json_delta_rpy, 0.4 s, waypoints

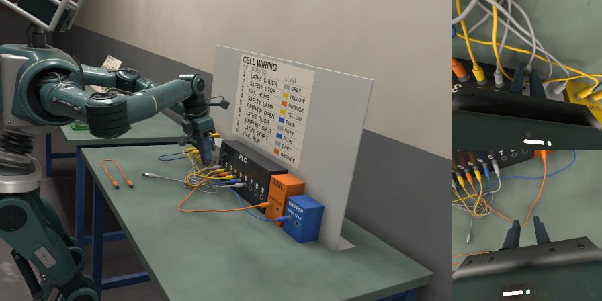R 436 -381 201, 31 -1 -95, -1 -100 0, 28. L 602 -81 44, 31 0 -95, 1 100 0, 14. Base. Camera -95 -1411 572, 48 83 -29, 88 -47 11

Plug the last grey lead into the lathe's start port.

{"right": {"position": {"x": 1.4, "y": 0.1, "z": -0.7}, "rotation": {"roll": -0.4, "pitch": -0.2, "yaw": -0.1}}, "left": {"position": {"x": 12.4, "y": 0.9, "z": 0.0}, "rotation": {"roll": -0.2, "pitch": -0.8, "yaw": 0.5}, "grip": 0.00}, "base": {"forward": -0.1, "left": -0.2, "turn_left": 0.0}}
